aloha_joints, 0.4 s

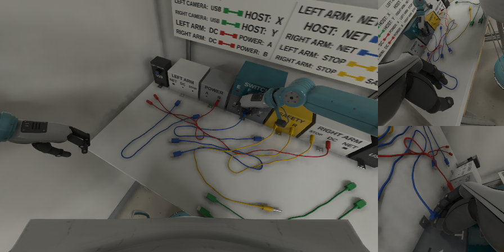R joints 68 55 -81 96 73 -38 -26, 535 -240 55, 24 -13 -96, 48 88 0, 10, tips 15 36 124, 22 61 126, 5 60 125. L joints 28 105 -44 129 121 -38 -56, 312 329 152, 0 0 -100, -42 91 0, 28, tips 15 -25 124, 24 -68 126, 6 -68 125. Torso joints 351. Base. Head 0 55. Camera 126 0 546, 57 0 -82, 0 -100 0
[0.495, 1.833, -0.772, 2.256, 2.112, -0.666, -0.969, 0.30, 0.015, -0.025, 0.124, 0.024, -0.068, 0.126, 0.006, -0.068, 0.125, 1.182, 0.960, -1.413, 1.670, 1.280, -0.666, -0.451, 0.10, 0.015, 0.036, 0.124, 0.022, 0.061, 0.126, 0.005, 0.060, 0.125, 0.351, 0.000, 0.000, 0.000, 0.001, 0.965]

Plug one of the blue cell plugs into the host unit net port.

[0.496, 1.835, -0.774, 2.257, 2.113, -0.665, -0.971, 0.30, 0.015, -0.025, 0.124, 0.024, -0.068, 0.125, 0.007, -0.068, 0.125, 1.186, 0.972, -1.409, 1.693, 1.280, -0.673, -0.444, 0.10, 0.016, 0.035, 0.124, 0.022, 0.062, 0.126, 0.005, 0.061, 0.124, 0.351, 0.000, 0.000, 0.000, 0.001, 0.965]
